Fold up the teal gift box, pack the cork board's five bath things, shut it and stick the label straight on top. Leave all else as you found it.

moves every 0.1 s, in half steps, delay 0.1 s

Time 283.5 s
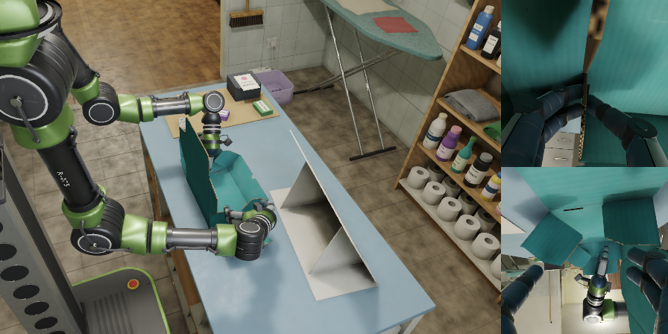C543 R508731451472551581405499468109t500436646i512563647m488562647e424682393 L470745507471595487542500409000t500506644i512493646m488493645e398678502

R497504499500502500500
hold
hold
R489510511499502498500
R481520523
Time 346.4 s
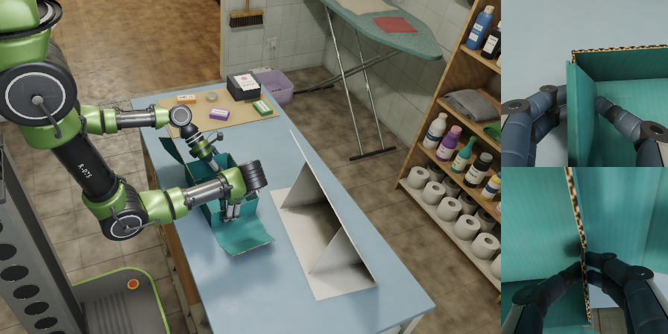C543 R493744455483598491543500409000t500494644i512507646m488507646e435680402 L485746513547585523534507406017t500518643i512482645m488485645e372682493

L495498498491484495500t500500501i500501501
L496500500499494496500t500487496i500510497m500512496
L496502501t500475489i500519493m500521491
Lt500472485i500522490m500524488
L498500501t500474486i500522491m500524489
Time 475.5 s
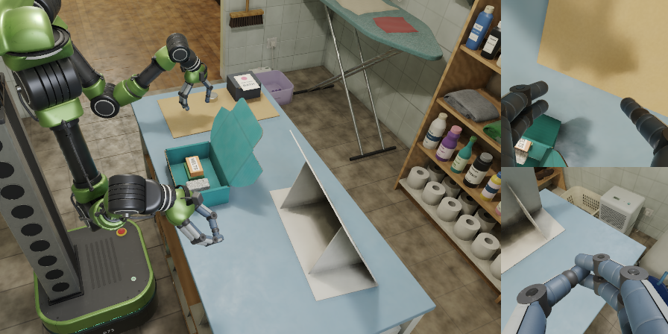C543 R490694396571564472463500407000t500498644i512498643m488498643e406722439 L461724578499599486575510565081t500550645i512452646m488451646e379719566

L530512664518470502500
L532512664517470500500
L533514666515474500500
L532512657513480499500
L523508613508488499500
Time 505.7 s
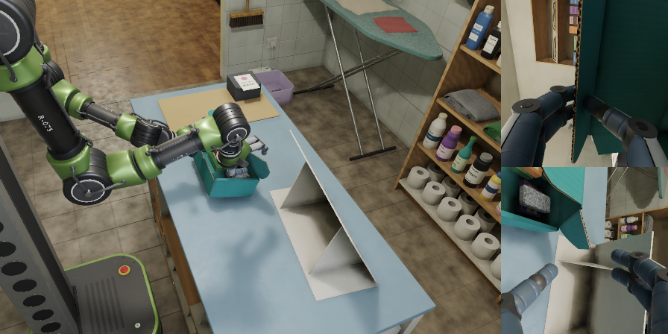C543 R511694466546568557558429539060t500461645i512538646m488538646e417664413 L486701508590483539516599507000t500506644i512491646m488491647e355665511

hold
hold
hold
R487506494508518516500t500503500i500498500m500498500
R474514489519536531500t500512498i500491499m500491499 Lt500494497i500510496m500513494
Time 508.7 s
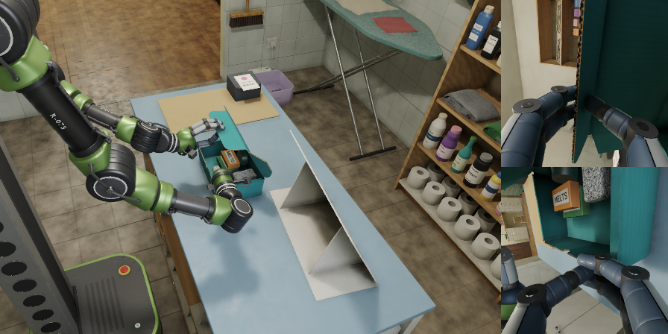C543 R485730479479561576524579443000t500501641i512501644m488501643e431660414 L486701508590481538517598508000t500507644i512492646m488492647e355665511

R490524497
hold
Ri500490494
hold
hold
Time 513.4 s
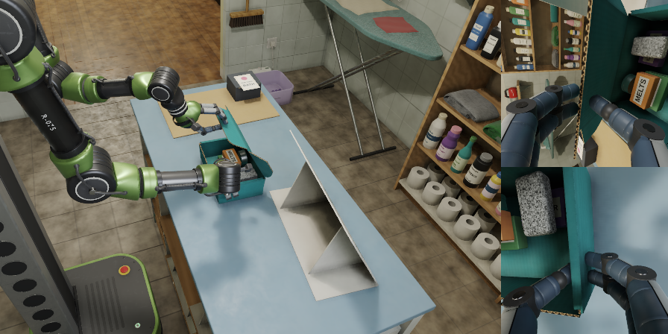C543 R495739478514594532535525410005t500487644i512508646m488509646e417664414 L487695509581549531454587483009t500513645i512487647m488487647e365665508

R446500478 L525472509t500495500i500506500m500506500
R442498478 L521484509500500500500t500495500i500506500m500506500
R444498479 L516502509507500484500t500496498i500504498m500505498
R451498480 L514518509514500469500t500487493i500510494m500512493
R464500484t500523489i500482491m500484493 L510534509521498449500t500480488i500516491m500520489
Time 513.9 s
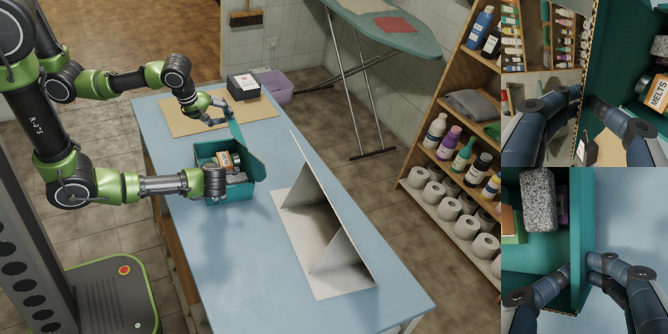C543 R485739474514594532535525410005t500486644i512508646m488507646e407665410 L492690510578554530449584481000t500509646i512493647m488491648e373664508

R474502489 L507544508526498434500t500479487i500518490m500522488
R486502491 L503554507531498426500t500481489
R491502493t500524488i500484492m500487494 L498556507532500423500i500519491
L498556505530502428500
L497552503525502439500
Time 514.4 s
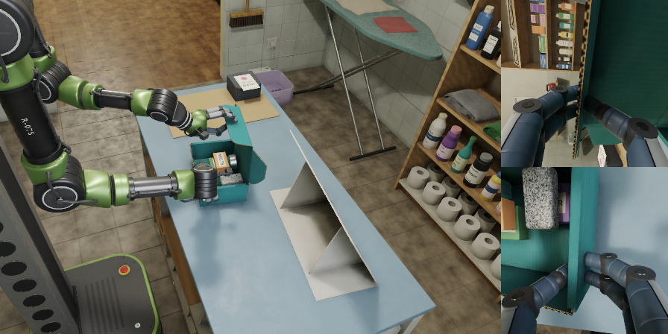C543 R481739472514593532535526410005t500484645i512506645m488505645e403665409 L495697512593503537497600499000t500505643i512492646m488492647e360665509

L500546504522502451500
L502544506516502459500
L503544507514502464500
L503542507512502470500t500482490i500521489
L503538507508500477500
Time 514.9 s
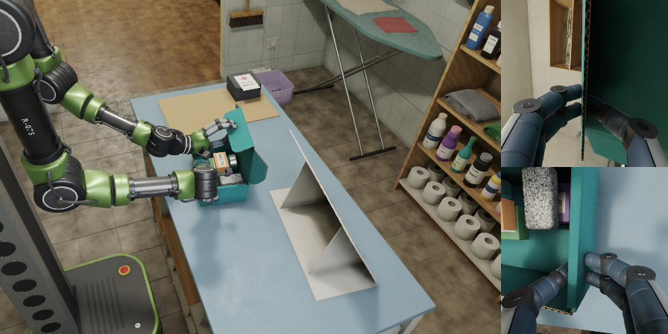C543 R481739472514594532534526410005t500484645i512507645m488505645e403665409 L496703512588468534530595512000t500506643i512491646m488493646e367665508

L501528508504500488500
L497520508
hold
hold
hold
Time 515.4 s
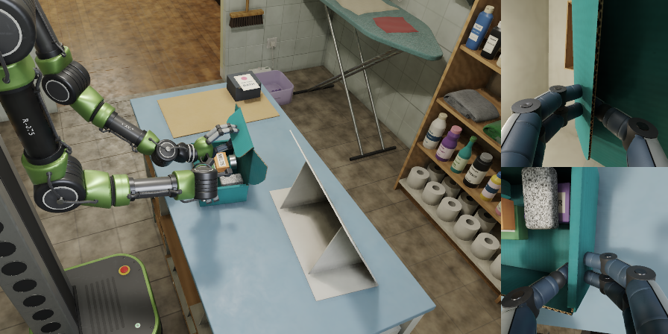C543 R481739472514594532534526410005t500484645i512507645m488505645e403665409 L498707512584457532540590515000t500507644i512490646m488493646e376663506

Lt500482490i500519491m500518491
Rt500526486m500489494 Lt500486493i500516493m500515493
Lt500488494i500515494m500513494
L492510507t500492496i500511496m500510496
L489494504495508510500t500497499i500504499m500503499
L485478500494516517500t500500499i500499500m500499500
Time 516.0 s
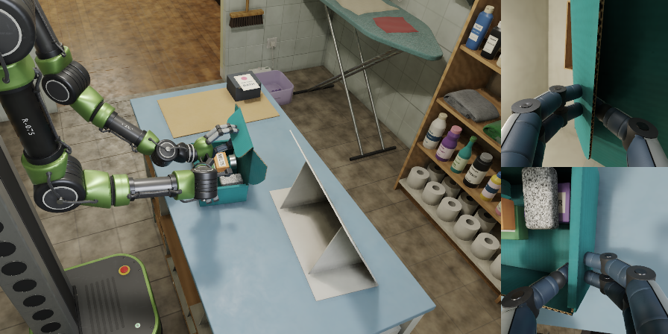C543 R481739472514594532534526410005t500484645i512507645m488505645e403665409 L498707512585457532540590515000t500508645i512490647m488492647e376663506

L473468498491520525500t500502500i500498500m500499500
L467468493490516530500t500503499i500497499m500498499
L462472491491514532500t500505500i500496499m500498499
L461476487491512532500t500503501i500498500m500498499
L445478487489508539500t500511501i500491500m500490499
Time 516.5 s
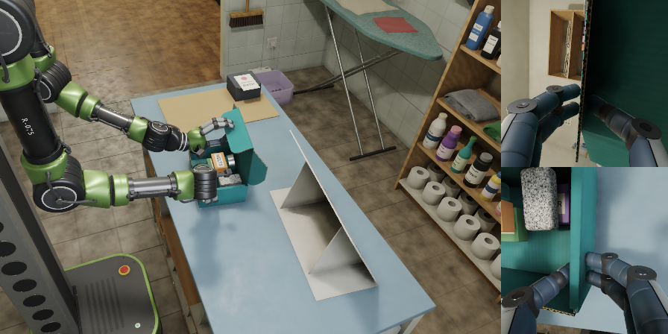C543 R480740472514594532535526410005t500485644i512508645m488506645e402665408 L493703511593474525525597507006t500511644i512487646m488488647e359665509

L424478487486506546500t500507501i500497500m500493499
L387482486486504553500t500512500i500490500m500486499
L356490488486504553500t500516500i500484500m500484500
L374496491490502540500t500519500i500481500m500482500
L421498496m500488501
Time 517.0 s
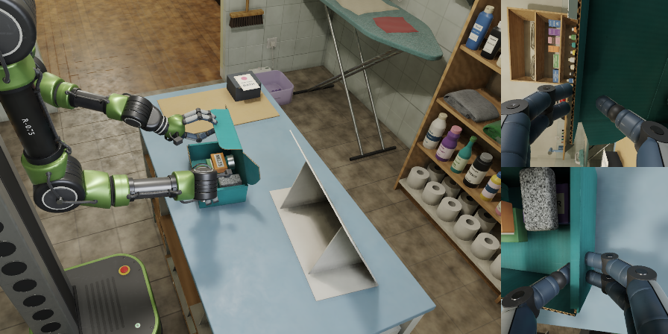C543 R481740472514594532535525410005t500486644i512508645m488507646e402665408 L476700510597507522493600499032t500524645i512476647m488474646e339663513

L470500499
hold
L500502500500500500500m500499500
Lt500501500
hold
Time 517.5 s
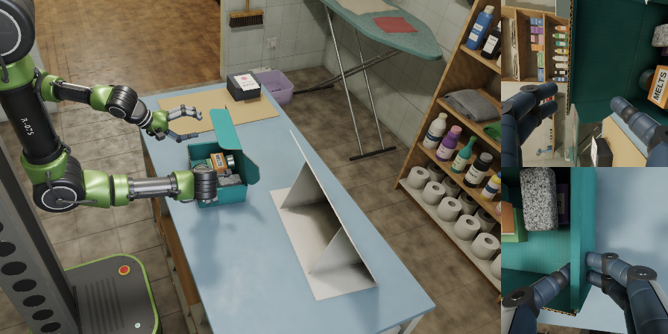C543 R481740472514594532535525410005t500486644i512508645m488507646e402665409 L466700509596518521483598496059t500538645i512462646m488462647e332661515

hold
R506498500502492499500
R516498498500484500500
R525498497500478500500
R526496496500478500500t500518492i500486494m500490496
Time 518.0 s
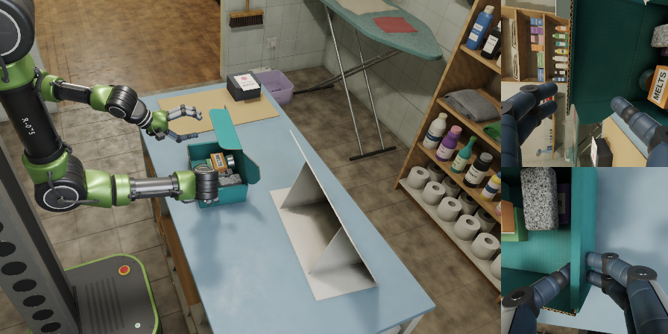C543 R481740472513594532538525411005t500486644i512508645m488507646e404665409 L466700509596518521483598496060t500539645i512462646m488462647e332661515

R516498498502484499500t500506498i500495498m500496499
R508496499502490499500t500499500i500501500m500501500 L497498499
Rt500498500i500502500m500502500
R498498501t500497500i500503500m500503500
Rt500497500i500504500m500504500
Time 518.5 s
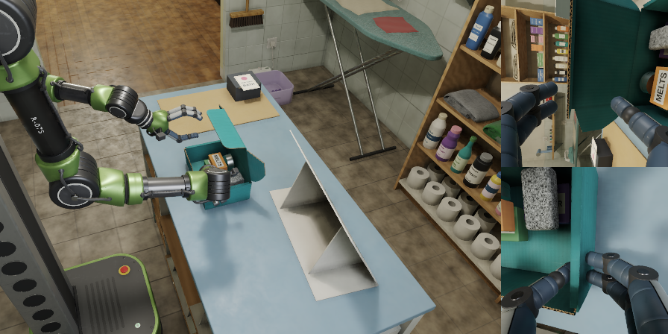C543 R485740471510594534547526415009t500483645i512510646m488508646e410665411 L466700509596518521483598496060t500539645i512462646m488462647e332661515

Rt500487500i500516500m500516500
Rt500490500i500514500
Rt500494500
Ri500505500
R497494497i500502501
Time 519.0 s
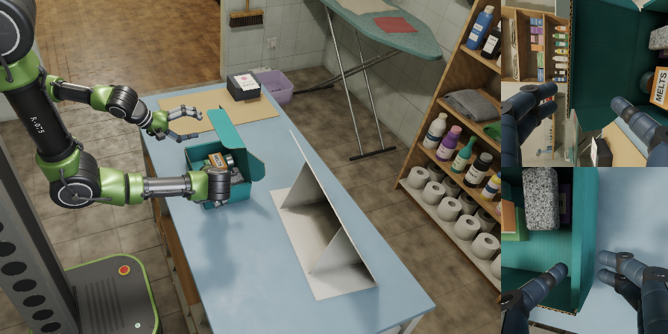C543 R485740471510594534547526415034t500473645i512524646m488523646e410665411 L467700509596518521483598496060t500539645i512462646m488462647e332661515

R498470494m500501501
R500442489
R503420481
R507414474
R506420476
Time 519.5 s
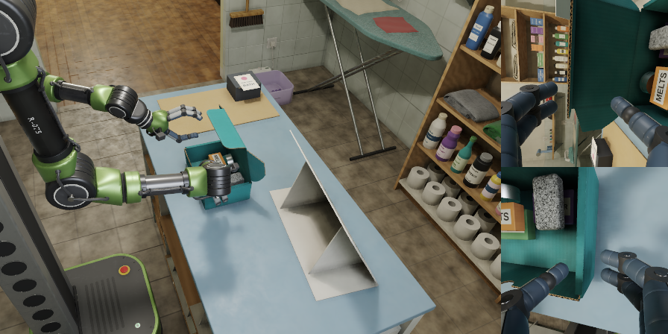C543 R485732470510594534547526415035t500473645i512526647m488526647e408665410 L466700509596518521483598496060t500539645i512462646m488462647e332661515

R505426485
R502432495
R502434499500496500500
R506436498500480489500
R510436498501460476500t500496501i500503500m500504500
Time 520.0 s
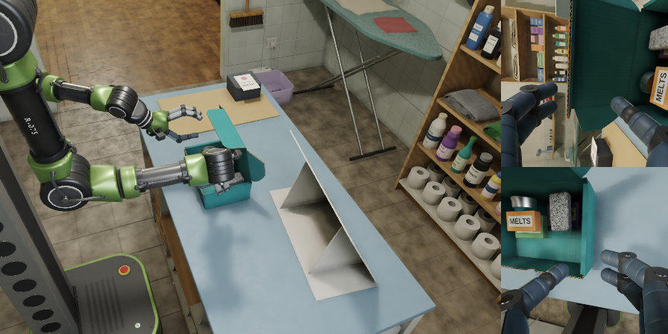C543 R486717467510594534547526416035t500473645i512526647m488526647e406665410 L466700509596518521483598496060t500539645i512462646m488462647e332661515

R519440499500436457500
R524444501499422442500t500496500i500504500 L496498506497500503500
R531454503498418428500t500497500i500504500m500503500 L488498541483502517500t500496500i500503500m500503500
R536460503494422419500 L478494582467506532500t500497500
R543468505490420414500t500497500i500504500m500504500 L475490611454510546500i500502500
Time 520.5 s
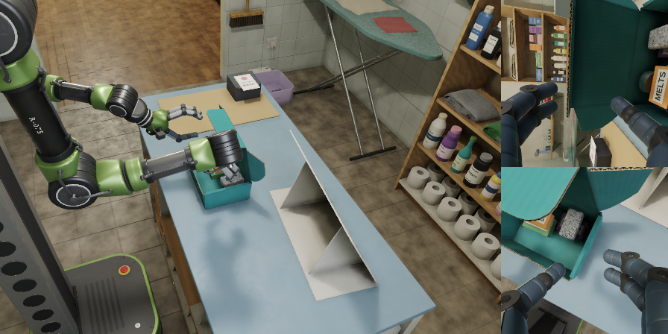C543 R491705467523589540582504443043t500469646i512530647m488529647e410665411 L466700511596521521480598494059t500538645i512462646m488462647e331661514

R547474505483416412500 L478484620448512553500t500498500i500502500m500502500
R554478507474410416500i500502500 L501482618445510558500t500497500i500502500m500502500
R559482507468408423500 L527484614448506559500t500499500
R560484506466416436500 L561486605455500550500
R559484507468430450500 L581488593467494537500
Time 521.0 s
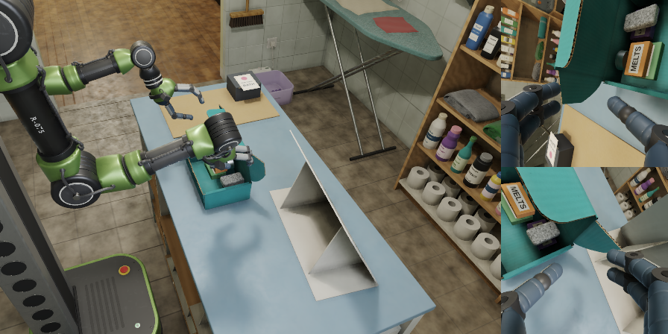C543 R502699468545574550585447502050t500466646i512533647m488533647e412664412 L464699534581558501446577466051t500534645i512466646m488466647e350665506

R540486504477456468500 L568490564480492521500
R520488501487478484500
L507496508
hold
hold
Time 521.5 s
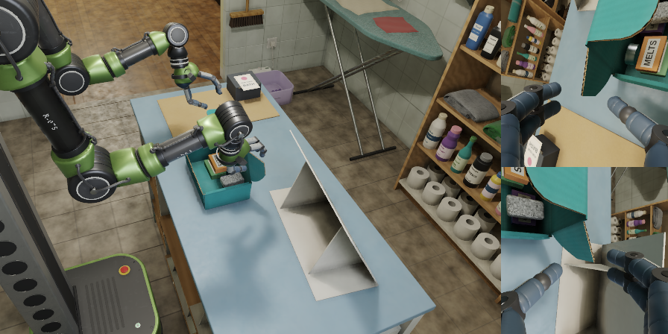C543 R510697469544572554565433536050t500466646i512533647m488533647e418663414 L476698546571570494435560453052t500535645i512466646m488466647e372664517

hold
hold
hold
R500502500 L503500501
R500502500 L502500499
